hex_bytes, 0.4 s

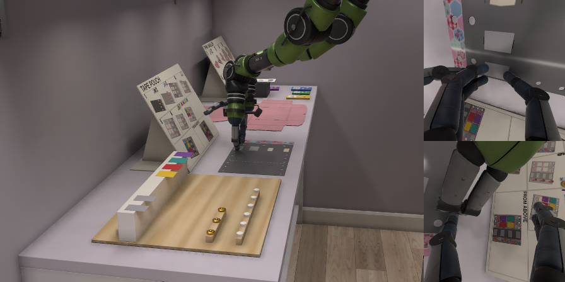R 30 491 1778, -61 61 -50, -70 -71 0, 126, tips 0 -75 146, 12 74 147, -12 74 147. L 76 535 1728, 6 96 28, -22 28 -93, 25, tips 0 24 147, 12 -18 146, -12 -18 147. Base. Camera 562, -1 29 96, 100 3 0

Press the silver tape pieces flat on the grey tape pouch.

7FC8008038008008000008008008008008008008008008007F87D87DE800800800EB78007BC7E4800800800800800800800800800
